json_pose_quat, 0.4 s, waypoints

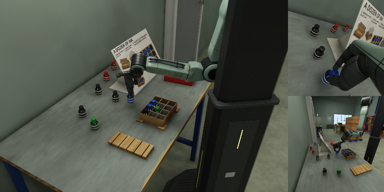R 233 442 102, 0 1 -100, 99 17 0, 7, tips 19 37 148, 21 74 150, 8 53 79, -14 50 71. Base. Camera -911 483 842, 82 -8 -56, -11 -99 -1
{"arm": {"position": [0.233, 0.442, 0.102], "rotation": [0.003, -0.644, -0.765, -0.003], "gripper": 0.007, "thumb": [0.019, 0.037, 0.148], "index": [0.021, 0.074, 0.150], "middle": [0.008, 0.053, 0.079], "ring": [-0.014, 0.050, 0.071]}, "base": [0.000, 0.000, 0.000]}

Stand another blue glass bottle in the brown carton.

{"arm": {"position": [0.194, 0.356, 0.142], "rotation": [0.000, -0.644, -0.765, 0.002], "gripper": 0.000, "thumb": [0.021, 0.051, 0.144], "index": [0.023, 0.059, 0.146], "middle": [0.008, 0.054, 0.076], "ring": [-0.014, 0.051, 0.068]}}
